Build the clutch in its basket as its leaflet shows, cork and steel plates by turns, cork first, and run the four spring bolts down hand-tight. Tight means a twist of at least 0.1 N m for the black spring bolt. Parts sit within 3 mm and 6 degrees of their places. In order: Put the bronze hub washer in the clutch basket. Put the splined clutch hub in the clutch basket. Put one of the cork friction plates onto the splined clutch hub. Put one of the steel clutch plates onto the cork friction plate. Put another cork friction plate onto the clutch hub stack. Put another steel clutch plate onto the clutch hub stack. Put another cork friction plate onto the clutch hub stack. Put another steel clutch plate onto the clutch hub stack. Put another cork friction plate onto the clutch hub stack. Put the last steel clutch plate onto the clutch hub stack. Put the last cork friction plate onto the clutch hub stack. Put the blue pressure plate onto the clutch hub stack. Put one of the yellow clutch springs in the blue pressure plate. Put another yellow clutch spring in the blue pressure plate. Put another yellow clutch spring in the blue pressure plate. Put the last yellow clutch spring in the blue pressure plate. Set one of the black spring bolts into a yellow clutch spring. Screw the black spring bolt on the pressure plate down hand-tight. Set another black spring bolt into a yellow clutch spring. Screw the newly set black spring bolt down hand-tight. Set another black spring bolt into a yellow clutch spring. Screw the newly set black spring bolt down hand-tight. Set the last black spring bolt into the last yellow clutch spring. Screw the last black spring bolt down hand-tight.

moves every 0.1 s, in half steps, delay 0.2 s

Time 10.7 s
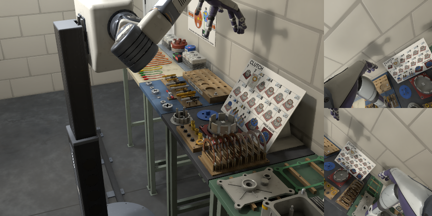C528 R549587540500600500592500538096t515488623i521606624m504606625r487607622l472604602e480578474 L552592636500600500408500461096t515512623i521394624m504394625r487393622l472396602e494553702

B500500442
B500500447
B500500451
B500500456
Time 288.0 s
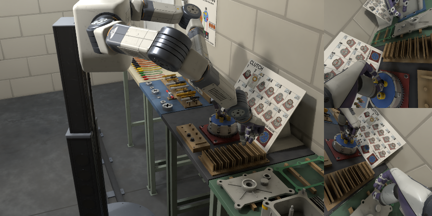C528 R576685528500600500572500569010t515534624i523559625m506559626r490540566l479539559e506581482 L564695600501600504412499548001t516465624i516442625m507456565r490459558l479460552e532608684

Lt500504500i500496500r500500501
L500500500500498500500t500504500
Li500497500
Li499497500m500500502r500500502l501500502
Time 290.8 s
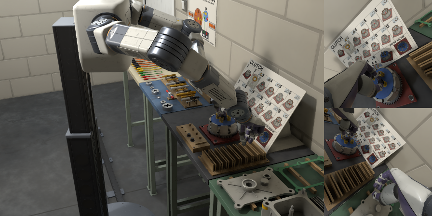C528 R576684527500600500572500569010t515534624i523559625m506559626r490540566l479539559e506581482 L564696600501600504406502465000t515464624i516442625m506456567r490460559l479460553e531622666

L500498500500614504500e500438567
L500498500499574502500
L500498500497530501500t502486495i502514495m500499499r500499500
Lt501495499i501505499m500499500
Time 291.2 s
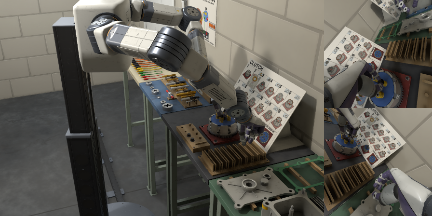C528 R576684528500600500572500569010t515534624i523559625m506559626r490540566l479539559e506581482 L564696600501600505410499543000t515464624i516441625m506456564r490459557l478459551e532611682

L501498498499498502500t500501500i500499500m500500501r500500501
Lt500503500i500497500
L501500498500490500500t500505500i500495500r500501500
L500500500498454499500t500506500i499495500m500502503r500500503l501502502e500526481
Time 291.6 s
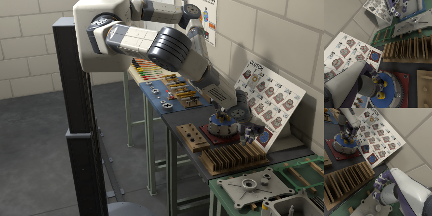C528 R576684527500600500572500569010t515534624i523559625m506559626r490540566l479539559e506581482 L564695600501600504412499548003t515465624i516440626m506455564r490459557l478459551e532608684

L500502500499412497500m500502504r500501504l500502505
L501500498499384497500m500502505e502558427
L501500498500378496500m500499506r500500505
L501500498500376496500l501500502e495554404
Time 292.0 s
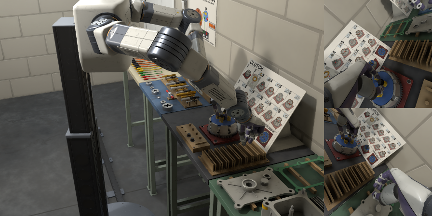C528 R576684528500600500572500569010t515534624i523559625m506559626r490540566l479539559e506581482 L564696600500600503401500512010t515471624i515434626m506458567r490460560l479461554e532613680

L498502499502376497500i500501500m500499504r500499503l501500502
L500500500501376498500r500500502e484546402
L497500501499378497500t500496500i501506500m500500502l500500503
L499500502500376496500l500500502
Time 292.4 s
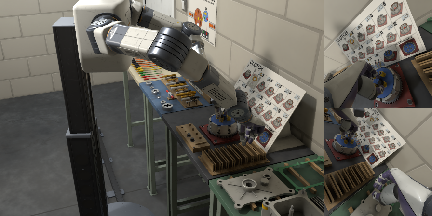C528 R576684527500600500572500569010t515534624i523559625m506559626r490540566l479539559e506581482 L565695600500600502425502434011t515472624i515434626m506457573r490460565l479461557e531624663

L497502501502384497500t500496500i501506500e477522417
L497502501501424498500t500497500i500505500
L498500499500468500500t500497500
L500500500500492500500t500497500i500501499
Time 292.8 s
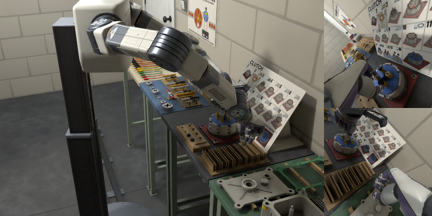C528 R576684527500600500572500569010t515534624i523559625m506559626r490540566l479539559e506581482 L564696600501600502495502400004t515468624i516440626m506457574r490460566l479461560e526631646

L500500500500506500500t500498499i501505498
L500500500500540500500t501491497i502513496m500500498r500500499l500500498
L503500499501576503500t501484494i503519493m500500497r500500497
L500498500501586503500t502482494i504521492m500500497l501500497e519480558
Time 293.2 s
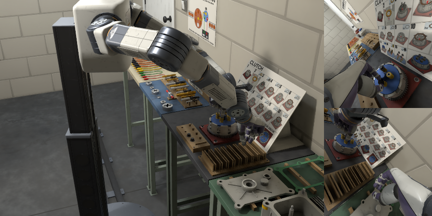C528 R576684527500600500572500569010t515534624i523559625m506559626r490540566l479539559e506581482 L564696600501600502498502400002t515466624i516441625m506457574r490460566l479461559e526631643

L500498500501576503500m500500497r500500497
L500498500502562501500m500500497r500500497l501499497
L501500498500550500500t503482493m500500497
L499500497500528500500t505482494m500500497r500500497l500500498
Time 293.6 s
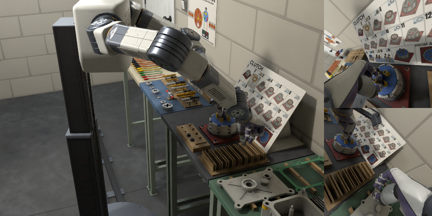C528 R576684528500600500572500569010t515534624i523559625m506559626r490540566l479539559e506581482 L564696601500600503448502415000t514465624i521444626m507457571r491460562l479461556e529629653

L499498497499510502500t505487496i498515494l500500499
Lt502496499i499505498m500500501r500500501
L501500498500498500500t500502500i500499500l500500501
Lt501504500i501497500
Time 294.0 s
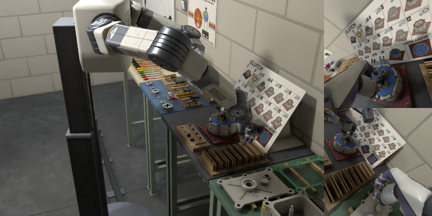C528 R576684527500600500572500569010t515534624i523559625m506559626r490540566l479539559e506581482 L564696600500600503433502425000t512464624i521444626m507457567r491460559l479460554e530627658

L499500497500498500500t501505500i501496500
L500500500t502507500i497492499m500500503r500500502l500500502
Lt501504501i496493500m500500504l500500503
Lt501502501i495496500m500500504
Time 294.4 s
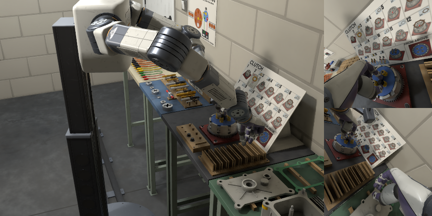C528 R575684527500600500572500569010t515534624i523559625m506559626r490540566l479539559e506581482 L564695600500600503434502425006t513469624i522440626m506457569r491460561l479461555e530627658

Lt501500500r499500502
L500500500500494500500i497500500l500500502
L500500500498460499500t501500500m500500501r500500502e494508471
L500500500499422497500t501495501i499505500r500500502
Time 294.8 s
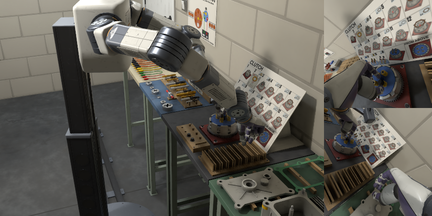C528 R576684527500600500572500569010t515534624i523559625m506559626r490540566l479539559e506581482 L564696600500600503434502425011t514472624i517434626m506457573r490460564l479461558e530627658

L499500497499400497500t501496501i500506500
L498502499501402498500t500495500i500506500
L500500500501434498500i500502499e492504455
L499500502500470500500t500493498i501507498m500500499r500499499
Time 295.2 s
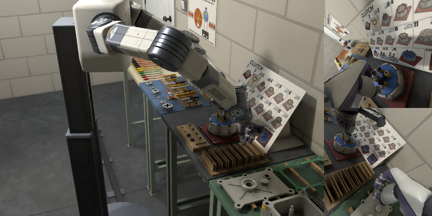C528 R576684527500600500572500569010t515534624i523559625m506559626r490540566l479539559e506581482 L564695600501600502480502402006t515468625i516439626m507457574r490460566l478461559e527630649

Lt501487496i502513496m500500497r500500498l501500498
L500498500500506500500t502481493i503519493r500500497e505490503
L503498499500540500500t502480493m500500497r500500497l501500497e513480524
L503498499500576500500i503518493m500500497r500500497
